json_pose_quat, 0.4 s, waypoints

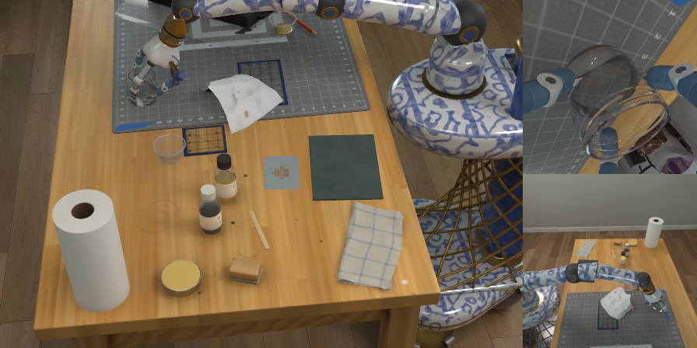R 831 -49 49, 50 -2 -87, 86 -7 50, 67, tips 0 -40 145, 37 20 144, -38 20 145. Camera 700 1675 1353, -6 -72 -69, -99 11 -3
{"arm": {"position": [0.831, -0.049, 0.049], "rotation": [0.184, 0.708, 0.658, 0.180], "gripper": 0.067, "thumb": [0.000, -0.040, 0.145], "index": [0.037, 0.020, 0.144], "middle": [-0.038, 0.020, 0.145]}}

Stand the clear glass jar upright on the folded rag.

{"arm": {"position": [0.832, -0.050, 0.050], "rotation": [0.186, 0.708, 0.657, 0.182], "gripper": 0.053, "thumb": [0.000, -0.021, 0.140], "index": [0.007, 0.007, 0.133], "middle": [-0.007, 0.006, 0.134]}}
